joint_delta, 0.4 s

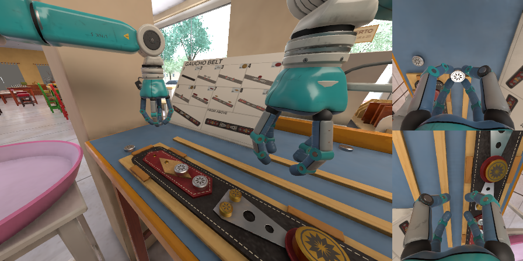R joints 77 36 -64 114 85 -98 -15, 367 -82 942, 0 0 -100, -27 96 0, 40, tips 0 -27 123, 27 0 123, 0 27 123, -27 0 123. L joints 80 47 -72 80 -91 87 65, 540 217 925, 0 0 -100, 96 27 0, 26, tips 0 20 123, 19 0 123, 0 -19 123, -20 0 123. Torso joints 430. Base. Camera 168 18 1059, 91 18 -38, 19 -98 0

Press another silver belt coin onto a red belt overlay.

R500500500500500500500501t500500501i500500500m500501500r500500500 L491518501711490501692485t500498500i496500498m500505498r505500498 B500500500
